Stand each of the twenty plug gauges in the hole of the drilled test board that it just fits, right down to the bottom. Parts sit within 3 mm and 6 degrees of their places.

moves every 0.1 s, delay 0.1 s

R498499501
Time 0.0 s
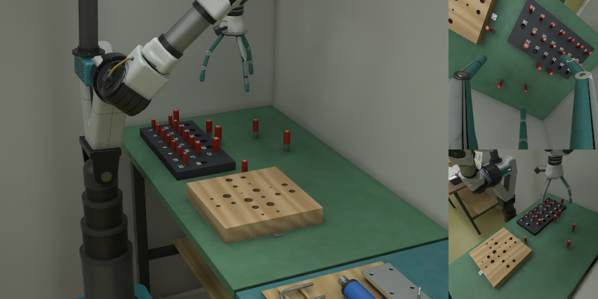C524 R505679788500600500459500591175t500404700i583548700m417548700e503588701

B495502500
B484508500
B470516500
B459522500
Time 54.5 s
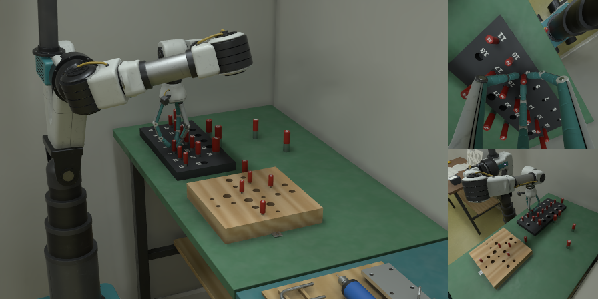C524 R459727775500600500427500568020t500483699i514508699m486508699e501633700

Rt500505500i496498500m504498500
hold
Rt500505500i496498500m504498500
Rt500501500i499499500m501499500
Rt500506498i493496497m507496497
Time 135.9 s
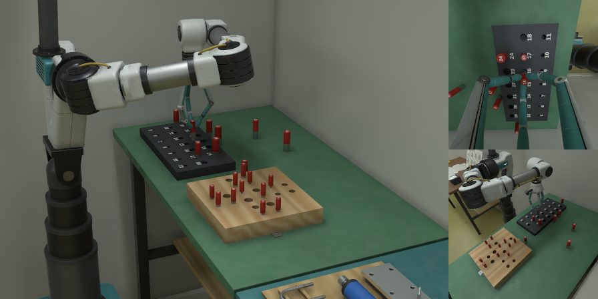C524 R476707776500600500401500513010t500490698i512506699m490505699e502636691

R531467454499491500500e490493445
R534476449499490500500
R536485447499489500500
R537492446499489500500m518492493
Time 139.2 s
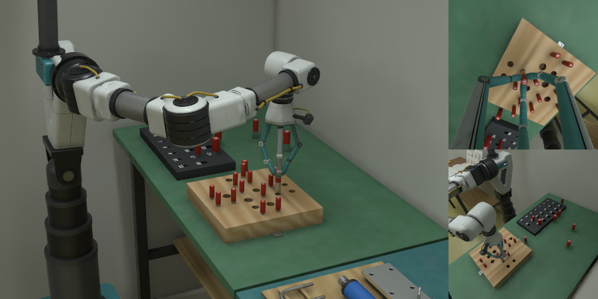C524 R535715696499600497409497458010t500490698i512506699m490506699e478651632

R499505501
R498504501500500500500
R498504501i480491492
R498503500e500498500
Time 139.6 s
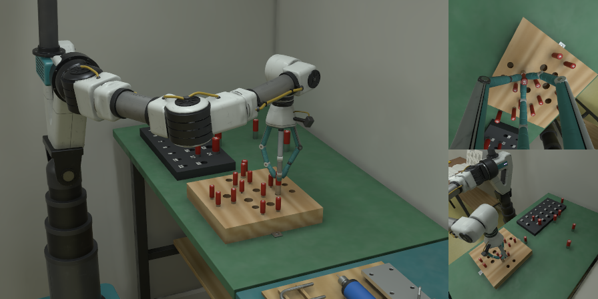C524 R535718696498600496409497458010t500490698i512506699m490506699e478651632

R498502500
hold
hold
hold
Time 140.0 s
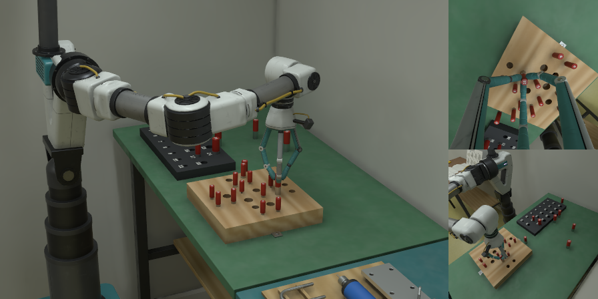C524 R535718696498600496409497458010t500490698i512506699m490506699e478650632

R499502501
R499506501
R499509501
R499509500
R498507500
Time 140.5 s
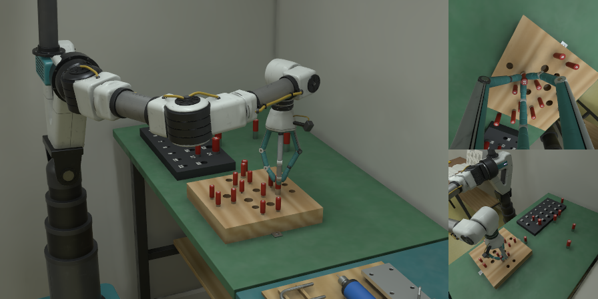C524 R535721696498600496409497458010t500490698i512506699m490506699e478651632

R498505500
hold
hold
hold
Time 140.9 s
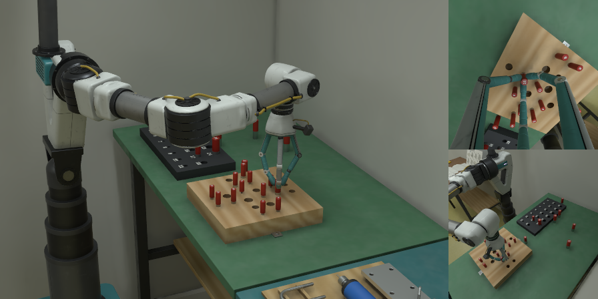C524 R535723696498600496409497458010t500490698i511506699m490506699e478652632

hold
Rt500505499i490495496m510496497
R499498501t500501500i500500501m500500501
Rt500499500i501501500m499500500
Rt500498500i501501500m499501500
Ri501501499m499501499
R498497501t500497500i502501500m498501500
R498492501i503501500m498502500
R498486501t500497500i501501500m498502500
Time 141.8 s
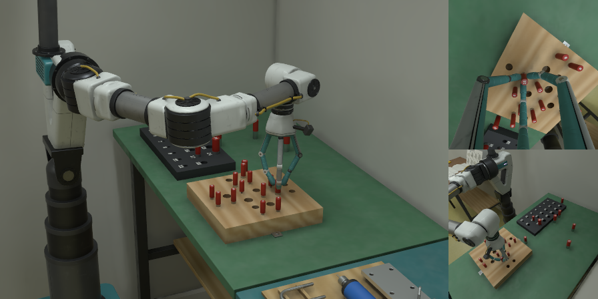C524 R535723696498600496409497458017t500486699i515508699m487508699e478652632

R498478501t500497500i501501500m498501500
R496472503t500497501m498501500
R490471512500501500500t500497501
R482474523500502500500
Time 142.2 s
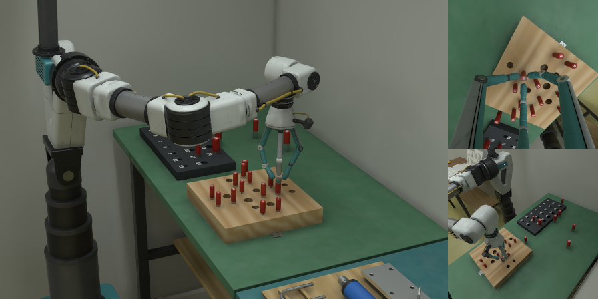C524 R535716697499600496409497458023t500483699i516509699m485509699e478650632

R472482536500504500500
R465489545500506500500
R460494551500509500500e513494515
R458497554501510500500e514494517
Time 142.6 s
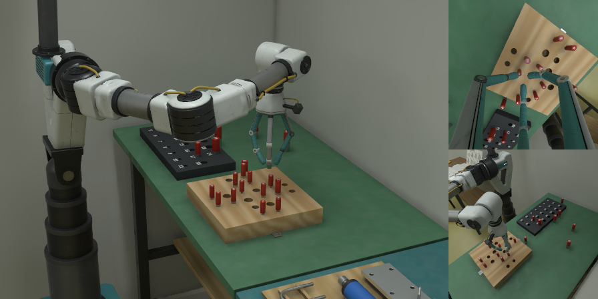C524 R524710710499600496407497464024t500481700i516509699m484510699e481648636

R457498555501511500500e517493522
R457499554501511500500
R458499554501511500500
R458499554501511500500
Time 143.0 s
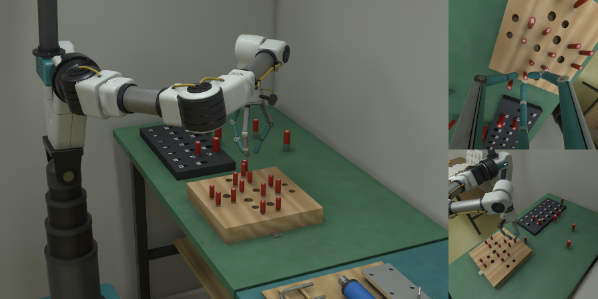C524 R512710726499600497403498474024t500481700i516509699m484510699e488646645

R457499553501512500500
R457499554502512499500
R457500554502511499500e519492541
R457502554502510500500e518491544
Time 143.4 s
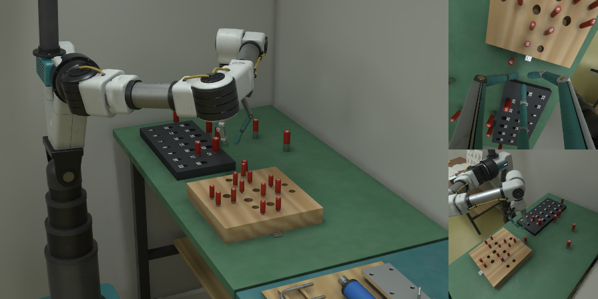C524 R497710746500600499401500489024t500481700i516509699m484510699e495644659

R458505553501510500500
R460508551501509500500
R465512544501507500500
R471514536501505500500
